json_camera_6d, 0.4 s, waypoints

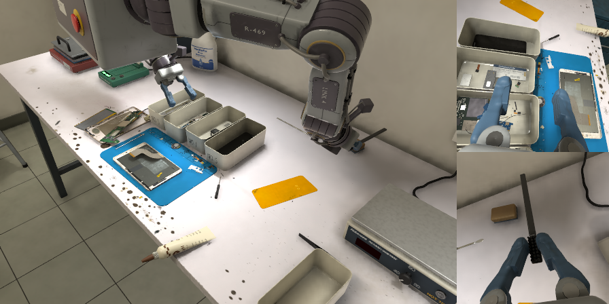R 303 -23 903, 62 23 75, 59 50 -63, 10. L -129 -151 1026, 48 88 -7, -78 39 -49, 53. Base. Camera 658, 0 -79 -62
{"right": {"position": [0.303, -0.023, 0.903], "rotation": [0.521, -0.836, -0.172, 0.592, 0.499, -0.633], "gripper": 0.010}, "left": {"position": [-0.129, -0.151, 1.026], "rotation": [0.398, -0.289, -0.871, -0.784, 0.385, -0.486], "gripper": 0.053}, "base": [0.000, 0.000, 0.000]}

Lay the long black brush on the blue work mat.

{"right": {"position": [0.303, -0.023, 0.903], "rotation": [0.521, -0.836, -0.172, 0.591, 0.499, -0.634], "gripper": 0.007}, "left": {"position": [-0.129, -0.150, 1.026], "rotation": [0.398, -0.289, -0.871, -0.784, 0.385, -0.486], "gripper": 0.053}, "base": [-0.020, 0.020, -0.070]}
